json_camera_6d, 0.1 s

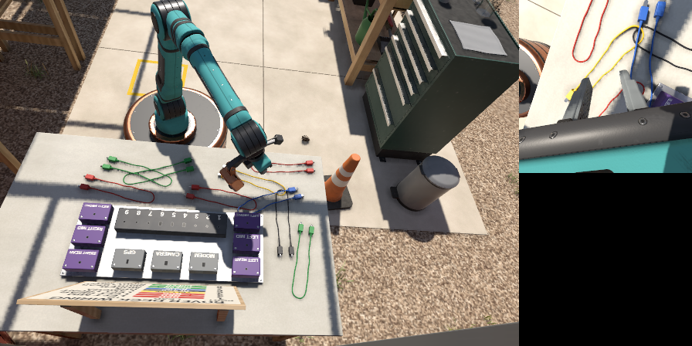R -1 -25 1078, 13 32 94, 61 72 -33, 40. Camera 1889, 14 -51 -85
{"arm": {"position": [-0.001, -0.025, 1.078], "rotation": [0.783, -0.614, 0.100, 0.609, 0.723, -0.326], "gripper": 0.040}}

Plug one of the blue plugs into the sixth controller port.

{"arm": {"position": [0.070, 0.003, 1.106], "rotation": [0.846, -0.533, -0.022, 0.482, 0.782, -0.397], "gripper": 0.032}}
